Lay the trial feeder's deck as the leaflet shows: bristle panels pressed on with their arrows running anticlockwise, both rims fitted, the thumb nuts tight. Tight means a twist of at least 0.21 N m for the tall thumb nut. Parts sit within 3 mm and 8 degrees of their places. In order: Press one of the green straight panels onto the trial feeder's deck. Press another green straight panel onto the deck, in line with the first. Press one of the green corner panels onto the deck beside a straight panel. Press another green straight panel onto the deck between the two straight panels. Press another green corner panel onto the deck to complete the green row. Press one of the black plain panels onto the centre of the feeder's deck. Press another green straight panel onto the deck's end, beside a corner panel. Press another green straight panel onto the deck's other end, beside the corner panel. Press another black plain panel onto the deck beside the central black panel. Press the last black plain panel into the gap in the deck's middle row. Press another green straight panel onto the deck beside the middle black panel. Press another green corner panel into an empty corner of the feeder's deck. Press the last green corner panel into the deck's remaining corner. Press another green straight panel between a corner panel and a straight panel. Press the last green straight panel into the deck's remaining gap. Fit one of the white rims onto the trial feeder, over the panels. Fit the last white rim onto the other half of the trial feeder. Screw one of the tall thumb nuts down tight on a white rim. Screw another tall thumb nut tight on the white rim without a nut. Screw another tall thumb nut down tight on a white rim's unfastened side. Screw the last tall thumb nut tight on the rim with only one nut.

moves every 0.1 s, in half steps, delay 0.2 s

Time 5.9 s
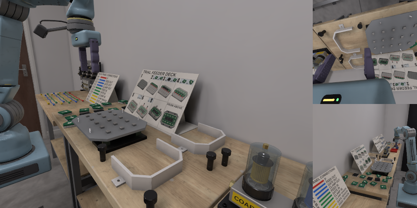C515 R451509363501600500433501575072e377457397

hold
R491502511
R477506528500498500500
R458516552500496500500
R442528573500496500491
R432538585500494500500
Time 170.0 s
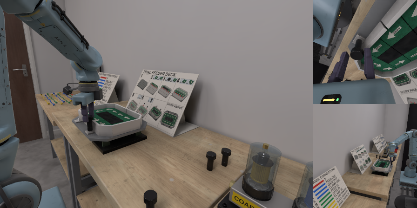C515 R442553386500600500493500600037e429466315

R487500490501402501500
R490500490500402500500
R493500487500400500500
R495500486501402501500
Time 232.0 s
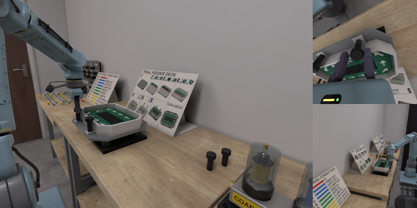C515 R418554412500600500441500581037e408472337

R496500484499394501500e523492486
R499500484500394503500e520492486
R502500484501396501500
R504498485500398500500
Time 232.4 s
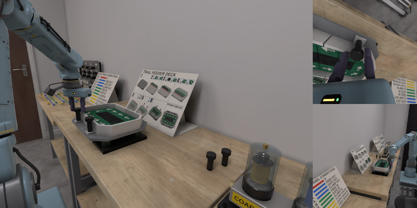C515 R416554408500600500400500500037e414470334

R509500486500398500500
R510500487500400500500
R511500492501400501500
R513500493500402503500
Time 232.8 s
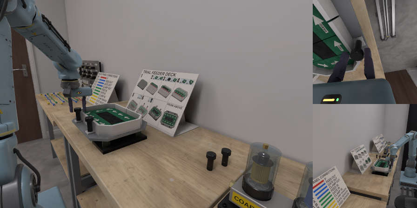C515 R417554406500600500423500437037e417469332

R513500496499404501500
R514500497500406500500
R516500502501408501500
R514500503501406501500e501500501
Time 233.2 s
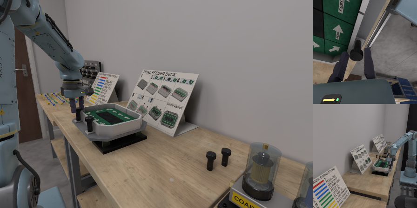C515 R419554404500600499487499401037e420469331

R511500506500408500500e499502504
R510500507500418500500e501502507
R508500509500438500500
R500500506500466500500
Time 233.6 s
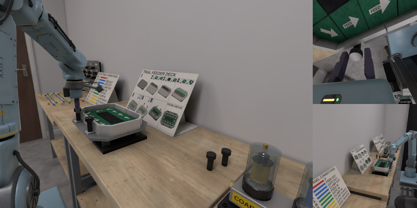C515 R422554404500600500555500416037e421469331

R496500504500486500463
hold
R499500501
R499500501500506500500
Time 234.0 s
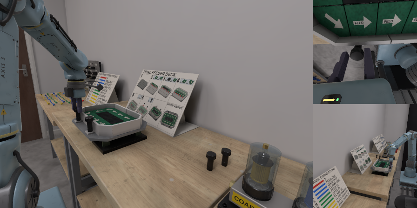C515 R423554406501600500578499437037e421469332

R500500497500522500500
R499500496500548500500
R497500494500572500500
R494500494500588500500
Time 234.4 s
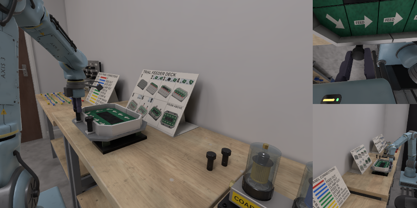C515 R422554406501600500573500432026e421469332

R493500496500594500500
R492500497499596499500
R493500498499596499500
R492500500499598499500e486502500
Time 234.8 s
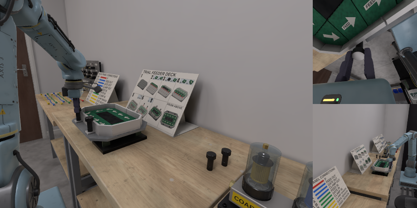C515 R420554405500600500521500402026e420469331

R493500501499600499500
R493500504499600499500
R494500506499602499500
R496500507499602499500
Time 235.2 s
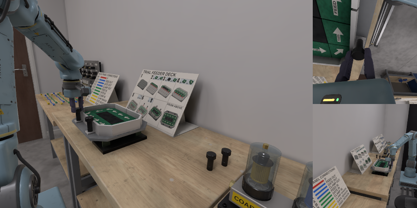C515 R418554406499600500443500418026e418469332

R497500508499604499500e479504510
R500500508499604499500e476506510
R501500510499608499500
R504500510499610499500
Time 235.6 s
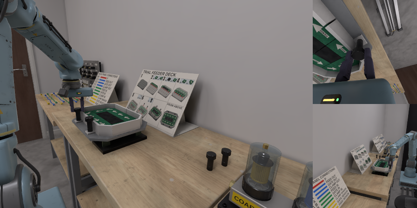C515 R417554408499600501402499480026e414470333

R506500509499612499500
R508500509499610499500
R510500507497610500500e469508511
R513500504497614500500e463510511
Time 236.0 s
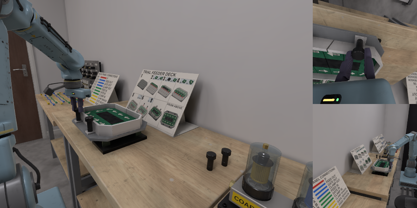C515 R417554410499600501419499559026e410471335

R513500502499616499500
R514500500499614499500
R514500497497614500500
R513500496497614500500e453516509
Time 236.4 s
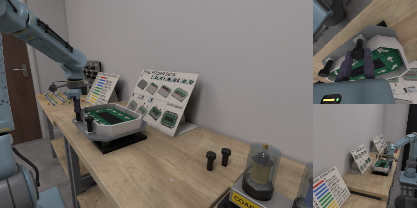C515 R419554412500600501481499598026e405473337

R511500492499614499500e443522511
R510500490499616499500e440526510
R507498490500606500500e442528512
R506498492500586500500
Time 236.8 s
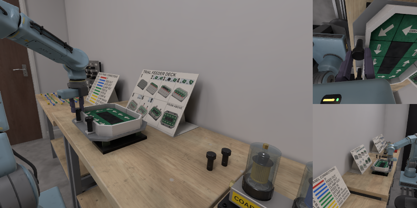C515 R422554411500600501562499578026e395476338

R504498493500558500500
R503498497500526500500
hold
hold
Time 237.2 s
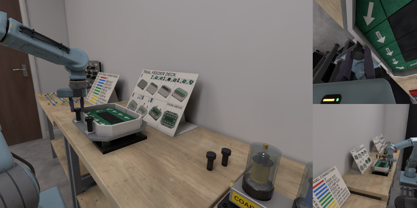C515 R423554409500600500596500527026e385481340

R501498499500504500512
hold
hold
hold
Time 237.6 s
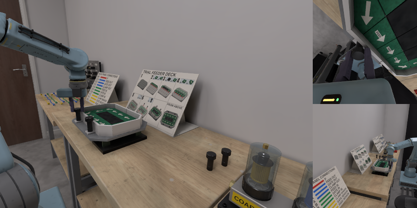C515 R423554409500600500597500523027e384482340

hold
Re518490496
Re535480491
R500500500e540478489
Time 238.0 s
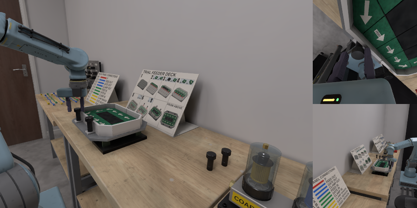C515 R423554409500600500597500522038e384482340

Re541480491
Re540482492
R503496500
R507490502
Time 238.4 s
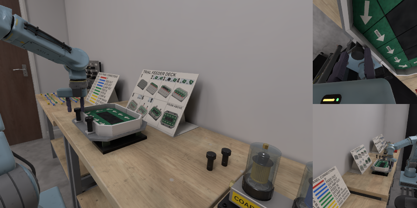C515 R423554409500600500597500522038e392477338

R506474503
R506456500500498500500
R531454483500478500500
R568462464499452499500
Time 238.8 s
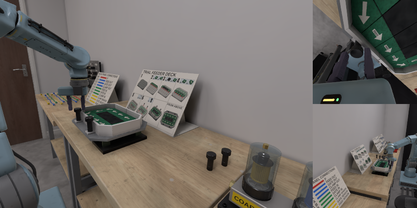C515 R424551409500600501597500522038e396475337

R597478453499438501500
R600494450499432501500
R601504452500430500500
R601508449500430500500
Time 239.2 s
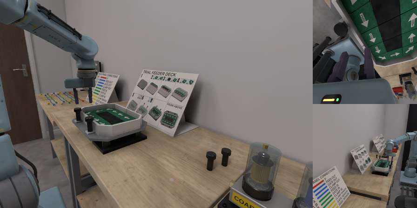C515 R437543403500600500586500551038e411469329

R600512450500432500500
R595512455500434500500
R593514455499438499500
R588514456499440499500
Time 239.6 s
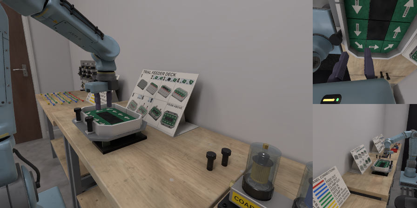C515 R460545392500600501549500587038e424467323

R585514459500442500500
R584516460500442500500
R585516459500442500500
R585516459500442500500
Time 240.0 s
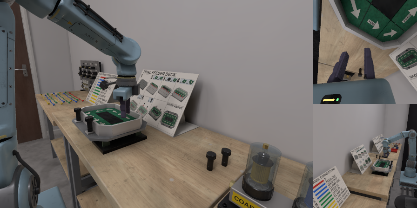C515 R482548381500600500498500600038e429468328

R588518459500442500500e528514546
R585518459501442499500e536516543
R587518457501440499500
R591520456500438500500
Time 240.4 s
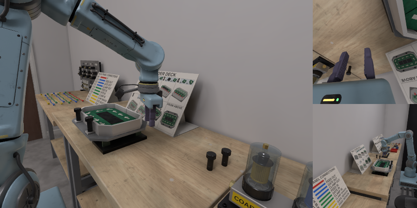C515 R498551373499600500460500592038e433470335

R594522456500436500500
R595524455501436499500
R600526450501434499500
R597530453501434499500
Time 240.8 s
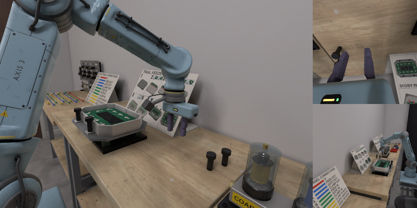C515 R520556362499600500419499559038e450475343

R574528464501448499500
R548522475501466499500e544520508
R526512489499482499500e521512507
R507506499e506504503
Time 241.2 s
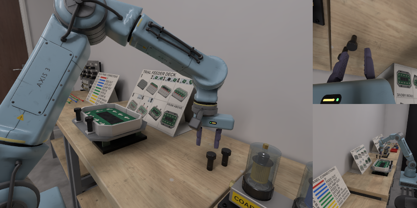C515 R538561353499600500403499523038e463479344

hold
hold
R500508506501502499500
R500516508
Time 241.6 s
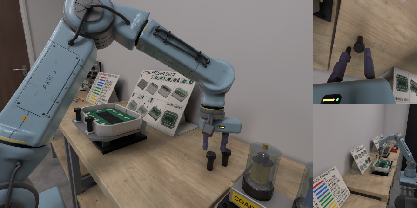C515 R541563352500600499401500515038e466481345

R498522507
R499524501
R500524500
R500524500
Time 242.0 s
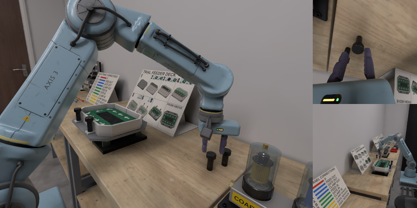C515 R540566353500600500401500516038e466482346

R499514499
R500506500500502500462
R503500500
R506500500
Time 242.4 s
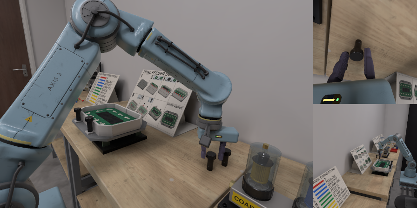C515 R540571353500600500401500516038e468483347

hold
hold
R500500500
hold
